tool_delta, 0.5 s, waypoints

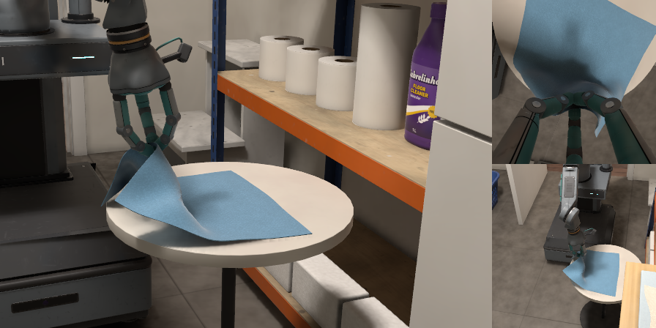R -130 317 1013, 18 98 9, 24 4 -97, 1, tips 0 -7 146, 6 2 145, -9 6 147. Camera 896, 1 32 95, 100 -3 0

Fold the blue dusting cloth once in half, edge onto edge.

R623478530497479488499t500504498i496499498m510493493
